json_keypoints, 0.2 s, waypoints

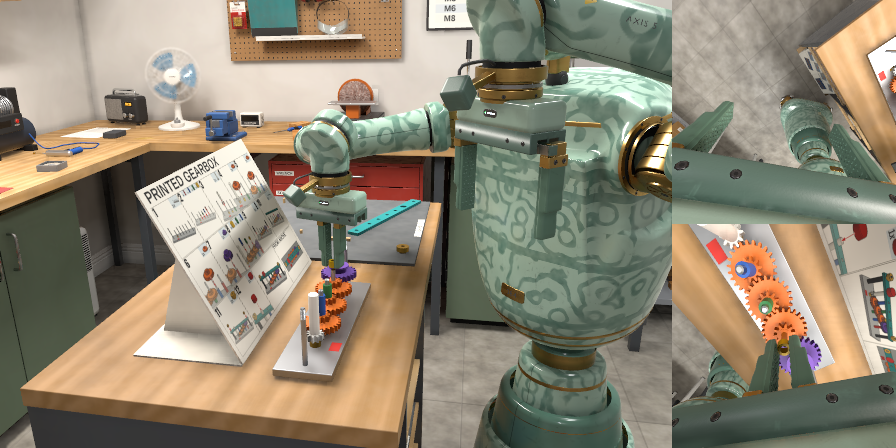R 488 -90 108, 0 0 -100, 55 -84 0, 13. L 486 305 295, 0 0 -100, 0 -100 0, 110. Base. Camera 932 771 490, -44 -84 -31, -88 47 -3
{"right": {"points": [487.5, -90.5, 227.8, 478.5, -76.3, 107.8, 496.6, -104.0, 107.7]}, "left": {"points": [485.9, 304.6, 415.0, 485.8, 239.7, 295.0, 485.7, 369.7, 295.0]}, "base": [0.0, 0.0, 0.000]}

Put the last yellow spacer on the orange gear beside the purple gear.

{"right": {"points": [489.3, -91.3, 223.8, 483.8, -82.7, 103.8, 494.8, -99.4, 103.8]}, "left": {"points": [485.7, 305.5, 414.4, 485.7, 240.5, 294.4, 485.5, 370.5, 294.4]}, "base": [0.3, 0.1, 0.001]}
